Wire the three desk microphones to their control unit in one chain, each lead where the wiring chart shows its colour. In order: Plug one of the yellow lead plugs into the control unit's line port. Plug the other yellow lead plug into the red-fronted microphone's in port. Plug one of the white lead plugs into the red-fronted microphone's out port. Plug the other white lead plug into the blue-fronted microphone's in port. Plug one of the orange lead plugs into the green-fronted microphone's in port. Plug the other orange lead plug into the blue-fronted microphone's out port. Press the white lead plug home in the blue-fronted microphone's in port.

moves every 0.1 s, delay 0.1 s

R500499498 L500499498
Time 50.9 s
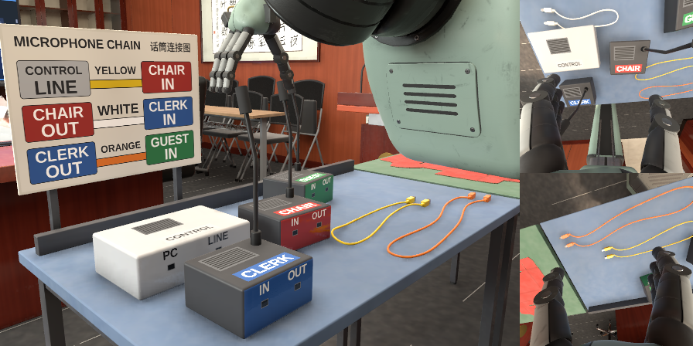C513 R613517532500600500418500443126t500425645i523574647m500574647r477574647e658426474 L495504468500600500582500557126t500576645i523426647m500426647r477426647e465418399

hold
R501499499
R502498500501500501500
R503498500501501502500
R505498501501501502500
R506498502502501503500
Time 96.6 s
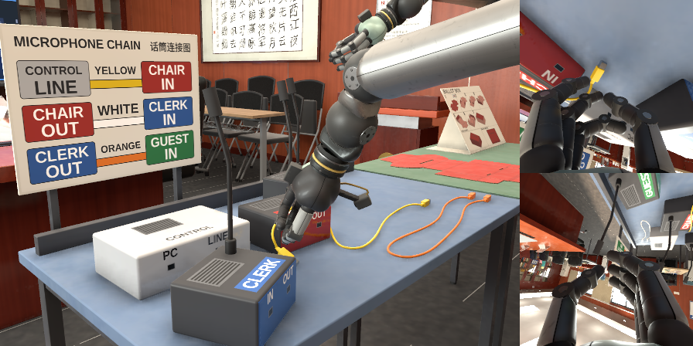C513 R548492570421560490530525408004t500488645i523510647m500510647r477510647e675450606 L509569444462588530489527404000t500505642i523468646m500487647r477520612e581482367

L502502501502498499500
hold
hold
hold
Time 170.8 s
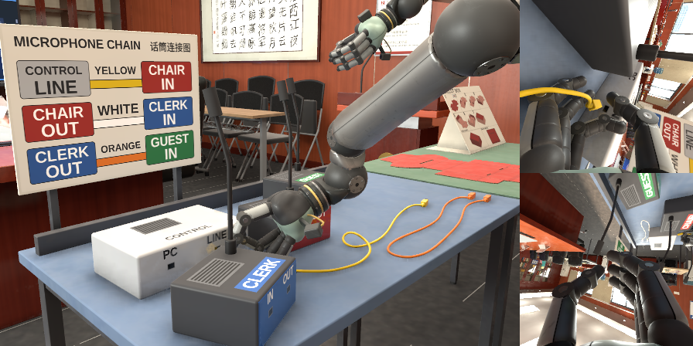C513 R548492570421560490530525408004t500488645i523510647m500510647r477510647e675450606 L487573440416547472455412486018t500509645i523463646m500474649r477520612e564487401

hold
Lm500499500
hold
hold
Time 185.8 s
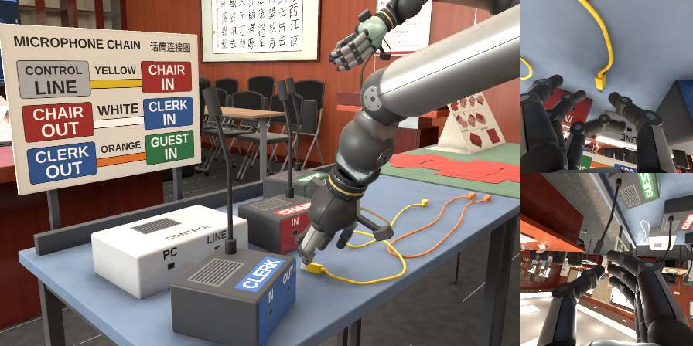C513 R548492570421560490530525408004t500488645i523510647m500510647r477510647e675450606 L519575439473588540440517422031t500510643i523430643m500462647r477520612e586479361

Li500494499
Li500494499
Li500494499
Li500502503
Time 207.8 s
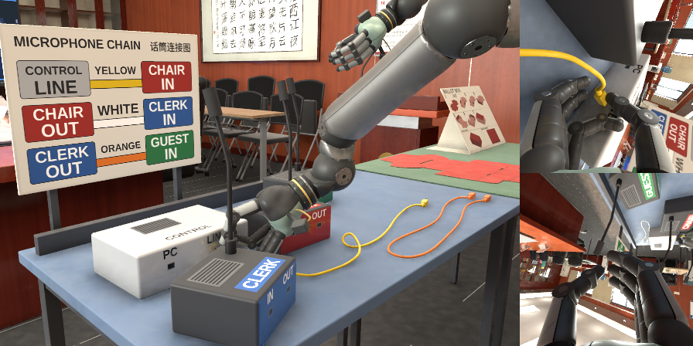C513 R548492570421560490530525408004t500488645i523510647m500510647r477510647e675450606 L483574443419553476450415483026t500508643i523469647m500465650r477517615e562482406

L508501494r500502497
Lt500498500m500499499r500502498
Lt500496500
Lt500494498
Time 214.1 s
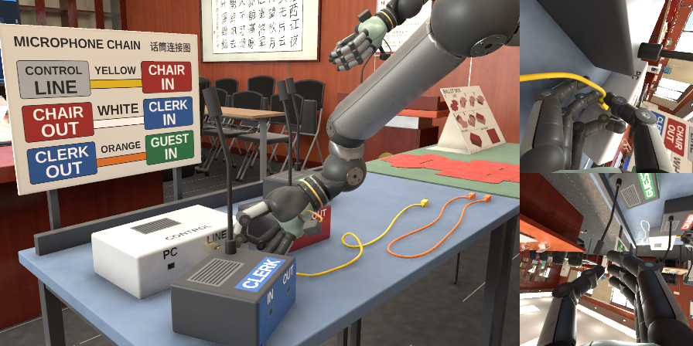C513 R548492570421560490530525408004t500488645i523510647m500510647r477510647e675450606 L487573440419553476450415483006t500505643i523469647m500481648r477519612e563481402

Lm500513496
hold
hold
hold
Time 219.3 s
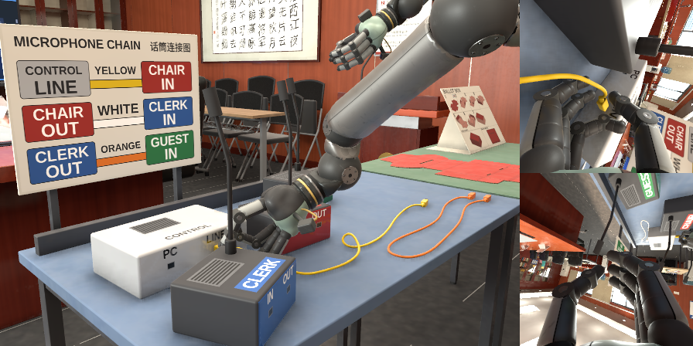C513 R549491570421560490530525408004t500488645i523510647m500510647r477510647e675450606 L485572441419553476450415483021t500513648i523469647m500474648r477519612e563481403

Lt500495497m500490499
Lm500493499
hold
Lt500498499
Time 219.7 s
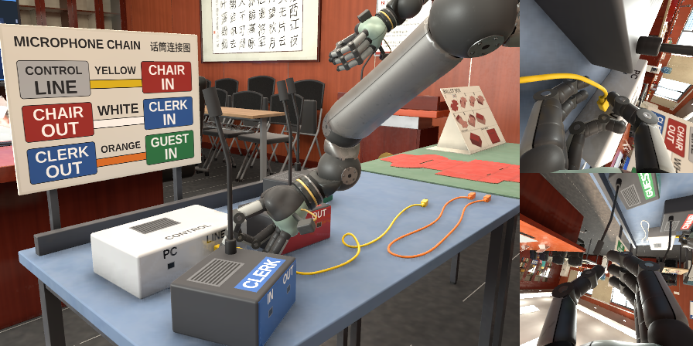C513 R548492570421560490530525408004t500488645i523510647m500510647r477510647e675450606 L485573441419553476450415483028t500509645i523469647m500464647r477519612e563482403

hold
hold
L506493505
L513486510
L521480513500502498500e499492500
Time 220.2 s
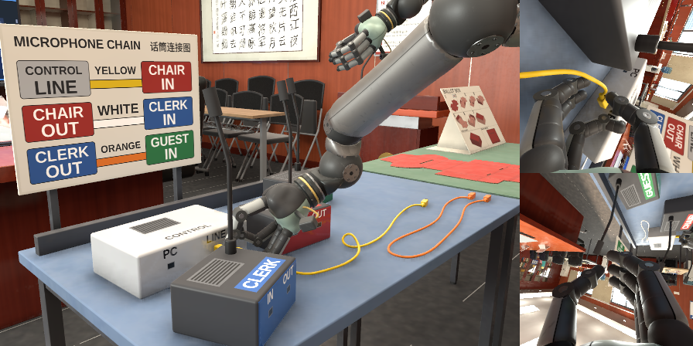C513 R548492570421560490530525408004t500488645i523510647m500510647r477510647e675450606 L486571443419553476450415483028t500508644i523469647m500463647r477519612e563481403

L527476514501504495500
L532471512502506491500
L535471510502509487500
L538478516503511485500
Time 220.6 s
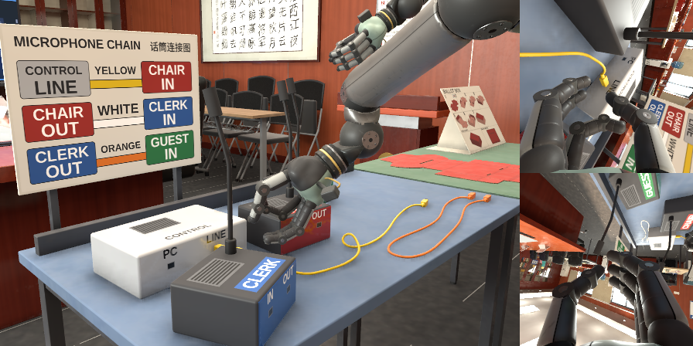C513 R548492570421560490530525408004t500488645i523510647m500510647r477510647e675450606 L498561448423561483440421485028t500508644i523469647m500463647r477519612e564476398

L540486525503511485500
L541493531502510485500
L540496533502510485500e497490510
L540496536503511485500
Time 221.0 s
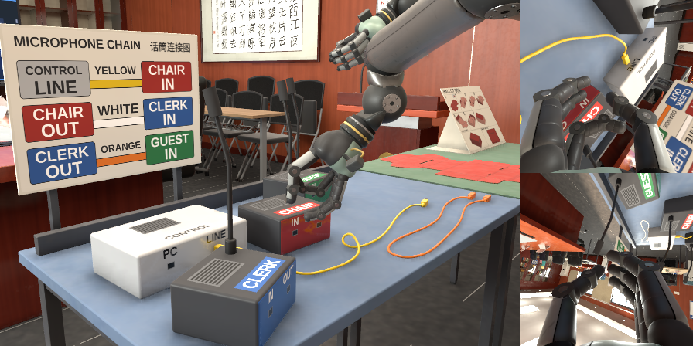C513 R548491570421560490530525408004t500488645i523510647m500510647r477510647e675450606 L516556459436577497423436494028t500508644i523469647m500463647r477519612e566471393

L540494538503511485500
L540495538503511485500
L539497537503511485500
L539498536503511485500
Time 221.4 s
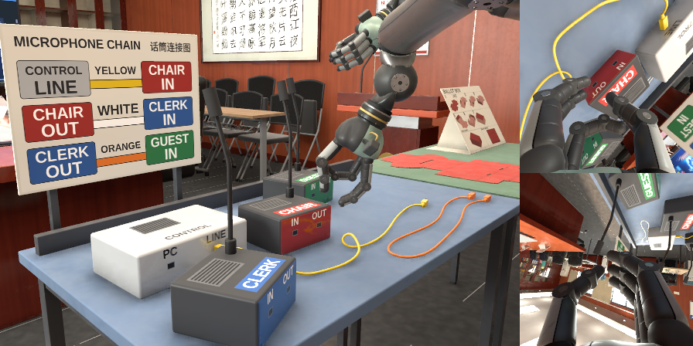C513 R549492570421560490530525408004t500488645i523510647m500510647r477510647e675450606 L533554475455589509411454505028t500508644i523469647m500463647r477519612e564468399

L539498536503511485500e496496519
L537500535503510486500
L537503536503510486500
L537506537503511486500
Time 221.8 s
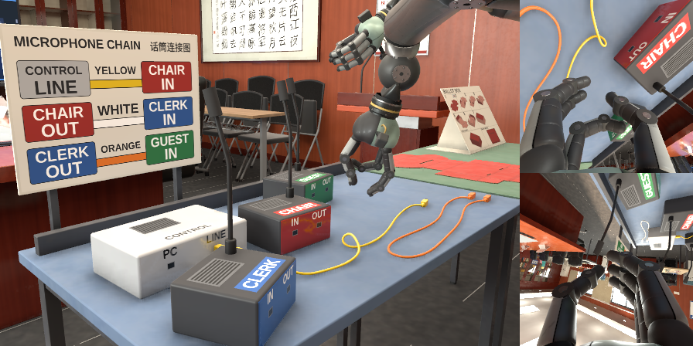C513 R549492570421560490530525408004t500488645i523510647m500510647r477510647e675450606 L550555491477596518405474518028t500508644i523469647m500463647r477519612e563467406

L537508537502511486500
L537509538503510485500
L537509539503510486500
L537509538503510486500e499510533
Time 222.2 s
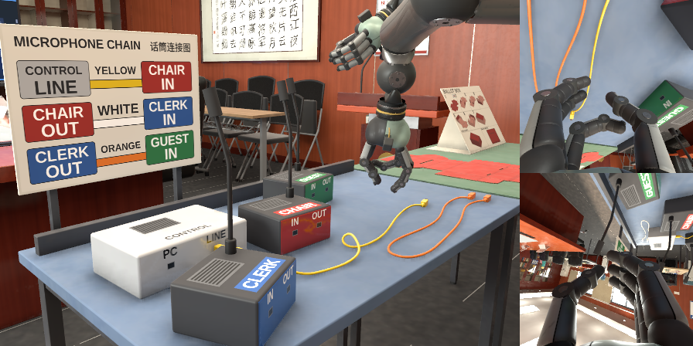C513 R548492570421560490530525408004t500488645i523510647m500510647r477510647e675450606 L567559507501597523406494533028t500508644i523469647m500463647r477519612e561471418

L537508538503510486500
L536508540503510486500
L534511539503510487500
L532512539503510487500
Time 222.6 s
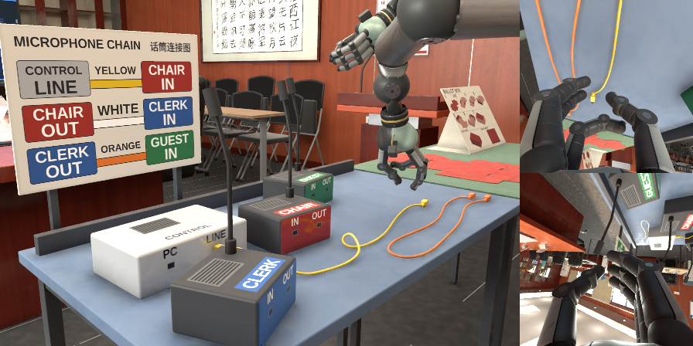C513 R549492570421560490530525408004t500488645i523510647m500510647r477510647e675450606 L583563525525594524412511547028t500508644i523469647m500463647r477519612e561476434

L531514537503509487500
L528517532503507490500
L524519526502506493500
L518517520502504495500
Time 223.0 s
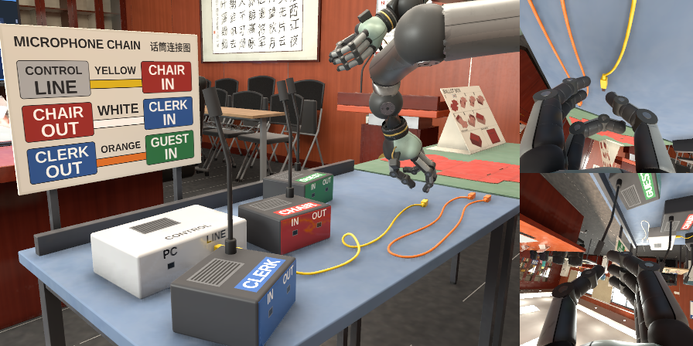C513 R549492570421560490530525408004t500488645i523510647m500510647r477510647e675450606 L596570540544587523422524558028t500508644i523469647m500463647r477519612e566484450

L512512513501502497500
L506506505
L502501501501500500500
hold
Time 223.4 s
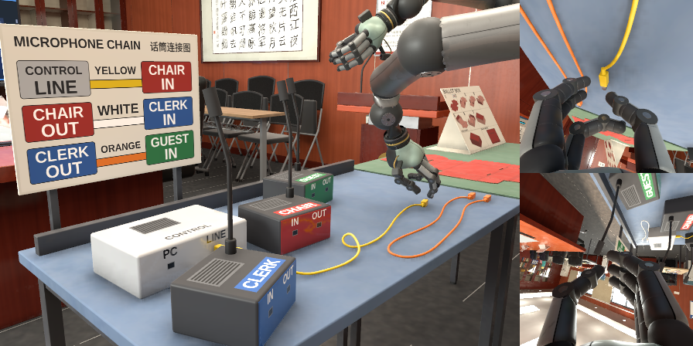C513 R549492570421560490530525408004t500488645i523510647m500510647r477510647e675450606 L601574546548585522425526561028t500508644i523469647m500463647r477519612e569489458

hold
hold
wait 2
L501499497
hold
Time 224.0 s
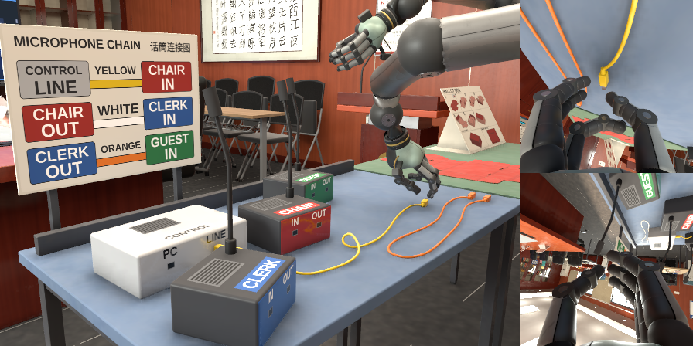C513 R549492570421560490530525408004t500488645i523510647m500510647r477510647e675450606 L601574546548585522425526561028t500508644i523469647m500463647r477519612e569489458

L500500498
hold
hold
hold
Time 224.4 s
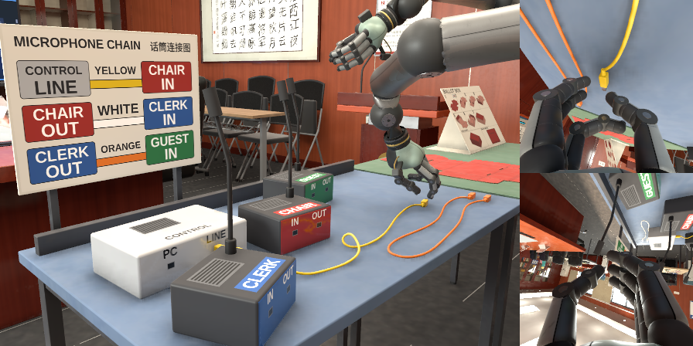C513 R549492570421560490530525408004t500488645i523510647m500510647r477510647e675450606 L601575545548585522425526561028t500508644i523469647m500463647r477519612e569489457

Lt500495497i500485500
hold
Li500485500
hold
hold
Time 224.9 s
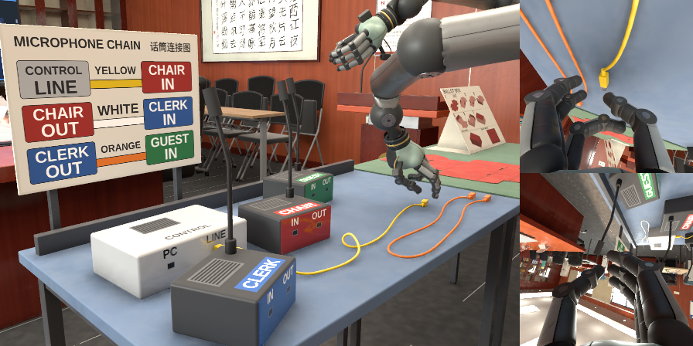C513 R549492570421560490530525408004t500488645i523510647m500510647r477510647e675450606 L601575545548585522425526561024t500504642i523456647m500463647r477519612e569489457

hold
hold
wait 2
L500505497
L499511495501501499500
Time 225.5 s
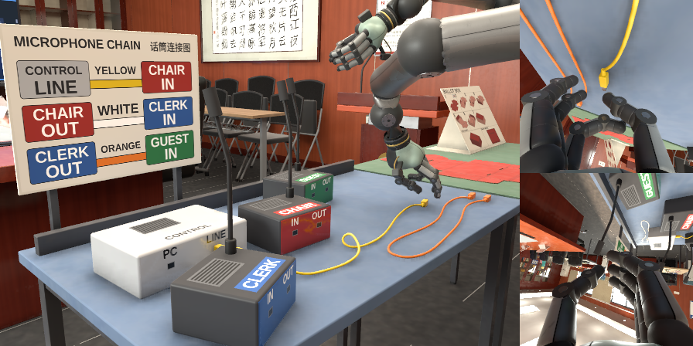C513 R549492570421560490530525408004t500488645i523510647m500510647r477510647e675450606 L601575545548585522425526561023t500503641i523451647m500463647r477519612e569489457

L498515495
L498515496501501499500
L500511497
L501508498
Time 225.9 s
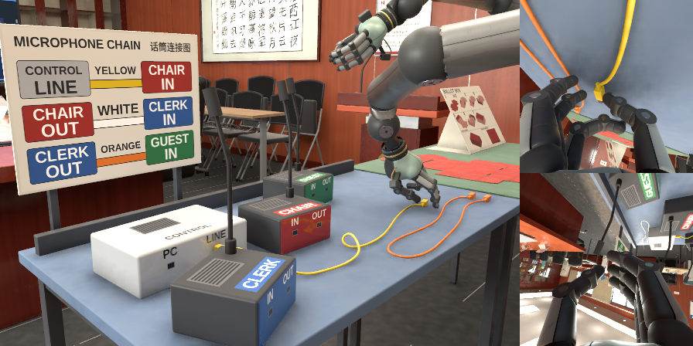C513 R549492570421560490530525408004t500488645i523510647m500510647r477510647e675450606 L600581544549584523426527562023t500503641i523451647m500463647r477519612e570493457

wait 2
L501502497t500502502i500500499
Lt500503503
Lt500504504
Lt500507505
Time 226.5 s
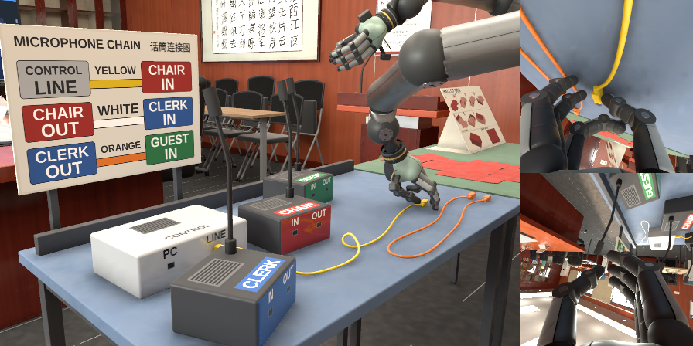C513 R549492570421560490530525408004t500488645i523510647m500510647r477510647e675450606 L600582544549584523426526562021t500501641i523451646m500463647r477519612e570494457

Lt500506503m500510499
Lt500502500m500512500
Lt500502499m500511500
Lt500502499m500511500
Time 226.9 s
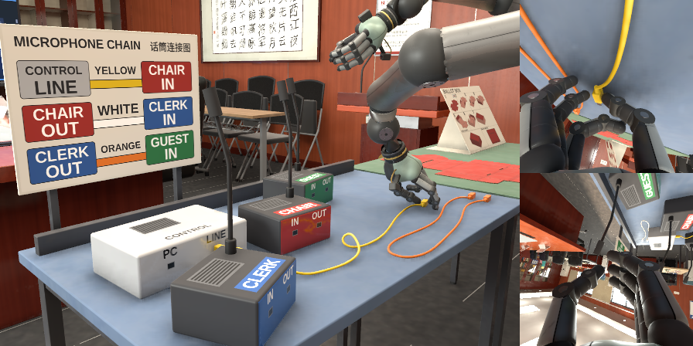C513 R549492570421560490530525408004t500488645i523510647m500510647r477510647e675450606 L600582544549584523426526562014t500502641i523451646m500470647r477519612e570493457

Li500500501m500509500
Lt500503501m500512499
Lt500502503m500513498
Lt500501503m500514496
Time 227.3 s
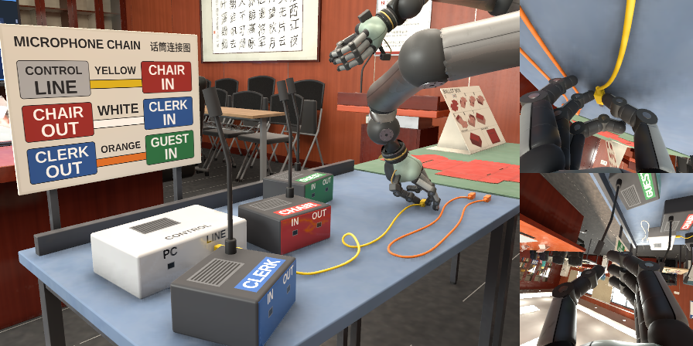C513 R549492570421560490530525408004t500488645i523510647m500510647r477510647e675450606 L600582544550584523426526562008t500503640i523450647m500477648r477519612e570494457

Lt500499503m500516495
Lt500498503
Lt500497502
hold
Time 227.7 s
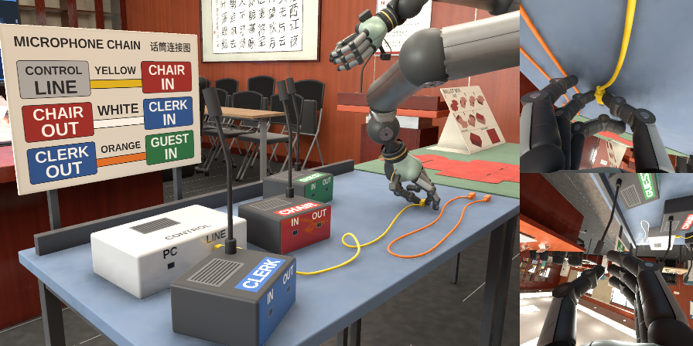C513 R549492570421560490530525408004t500488645i523510647m500510647r477510647e675450606 L600582544549584523426526562007t500502642i523451647m500477648r477519612e570493457

Lt500498500m500516495
Lt500499498
L502503498t500500497
L502495498
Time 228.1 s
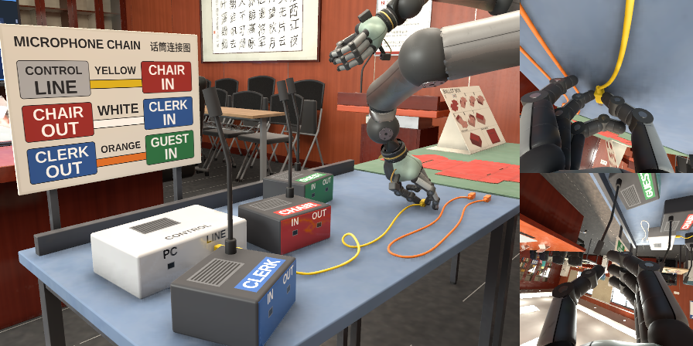C513 R549492570421560490530525408004t500488645i523510647m500510647r477510647e675450606 L599582544549584523426526562007t500501643i523451647m500477649r477519612e570493457

L501486498
L500480500
L500480500t500497498m500512496
L500487499t500497498m500510496
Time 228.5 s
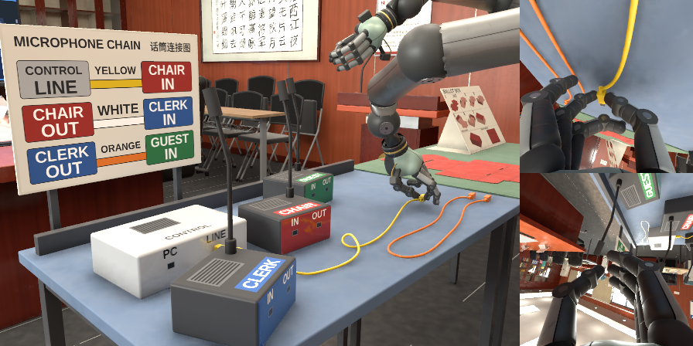C513 R549492570421560490530525408004t500488645i523510647m500510647r477510647e675450606 L600577544549584523426526562008t500506642i523451647m500480648r477519612e569491456

Lt500498497m500509496
hold
L500499499
hold
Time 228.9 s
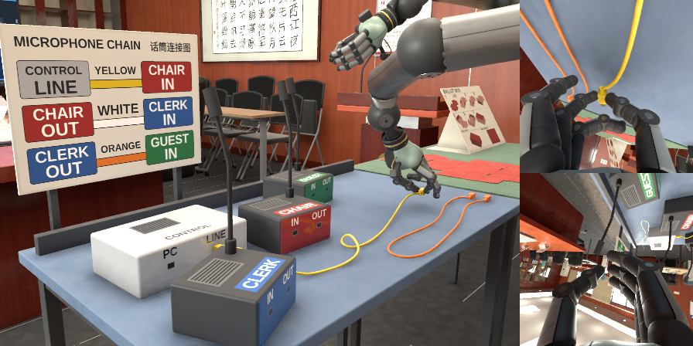C513 R549492570421560490530525408004t500488645i523510647m500510647r477510647e675450606 L599574544549584523426526562008t500507641i523451647m500481647r477519612e568489456

Lt500495500i500508500m500499500
Lt500490499i500517500m500498500
Li500516500m500498500
Li500514499m500501499
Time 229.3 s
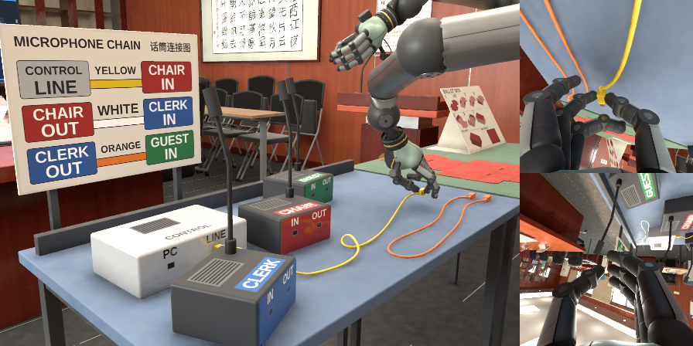C513 R549492570421560490530525408004t500488645i523510647m500510647r477510647e675450606 L599574544549584523426526562009t500505642i523458647m500478647r477519612e568489456

Lt500494498i500510499m500507498
Lt500494499m500512497
Lt500494498i500503500m500515496
hold
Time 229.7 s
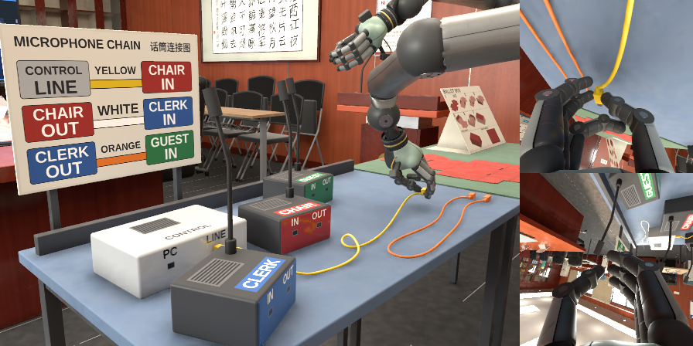C513 R549492570421560490530525408004t500488645i523510647m500510647r477510647e675450606 L599574544549584523426526562008t500501642i523473646m500475647r477519612e568489456

hold
hold
Lt500496494
Lt500496493
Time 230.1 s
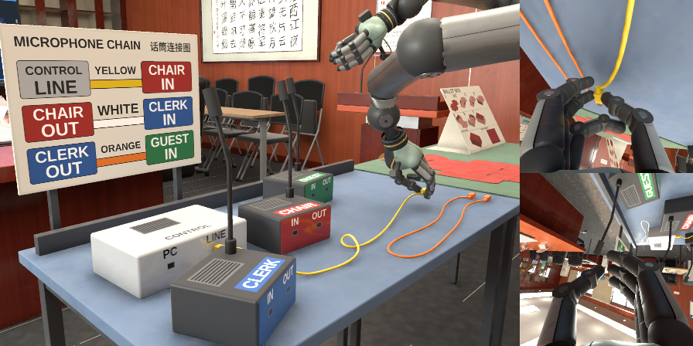C513 R549492570421560490530525408004t500488645i523510647m500510647r477510647e675450606 L599574544549584523426526562008t500501642i523473646m500476647r477519612e568489456

hold
Lm500512496
Lm500511497
Lt500496497
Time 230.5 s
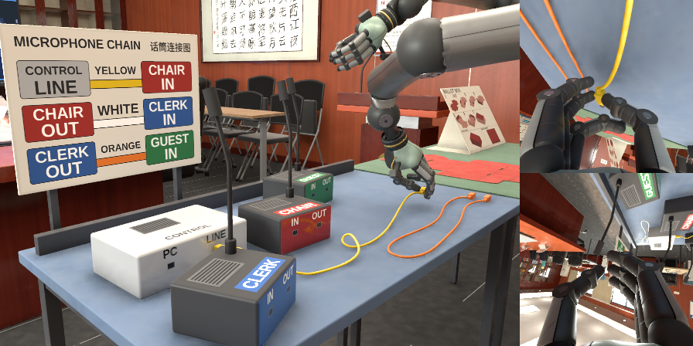C513 R549492570421560490530525408004t500488645i523510647m500510647r477510647e675450606 L599574544549584523426526562007t500502639i523473646m500477647r477519612e568489456

hold
hold
hold
L501496497501497502500
L502493495502493503500
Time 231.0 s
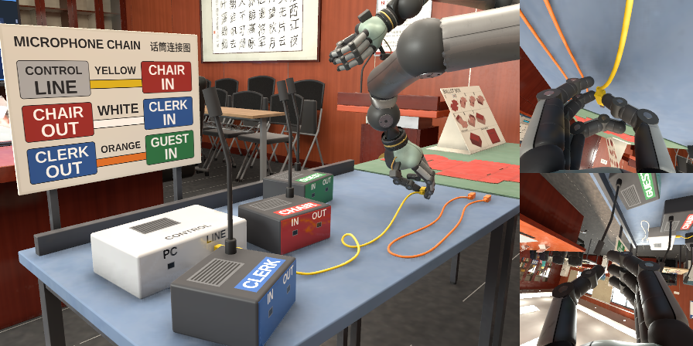C513 R549492570421560490530525408004t500488645i523510647m500510647r477510647e675450606 L599574544549584523426526562007t500502639i523473646m500477647r477519612e568489456

L502491492504490504500
L502489491505487505500
L501486490505485506500e492500469
L500485489505484506500e493498470
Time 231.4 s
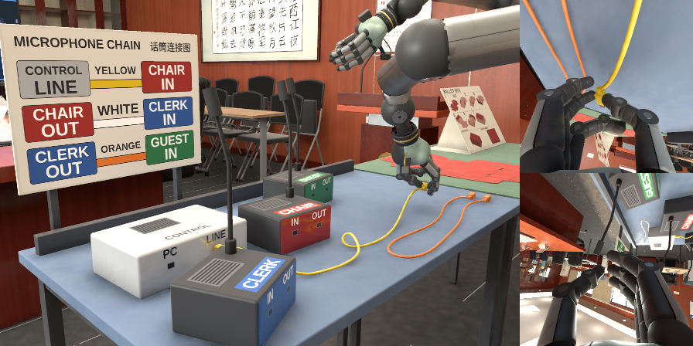C513 R549492570421560490530525408004t500488645i523510647m500510647r477510647e675450606 L600571542540585533417519552007t500502638i523474646m500477647r477519612e565491445

L500484490506483506500
L501484491506483506500
L501485490506483507500
L501485491506483507500
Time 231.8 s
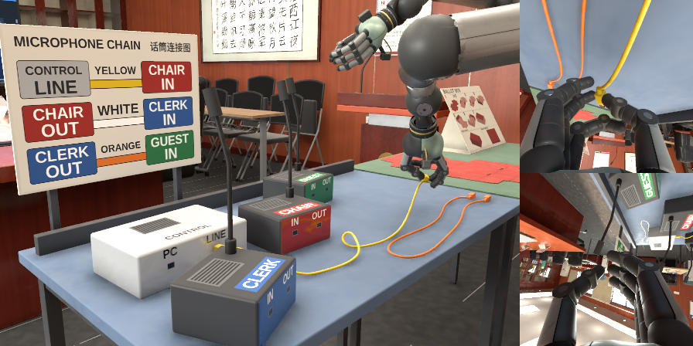C513 R549492570421560490530525408004t500488645i523510647m500510647r477510647e675450606 L599564538519585550404505527007t500502638i523474646m500477647r477519612e562490433

L501486491506484506500
R500500498 L501487491505484507500
R497503493498502499500 L502488491505483507500
R494507487495503497500 L501487490505484507500
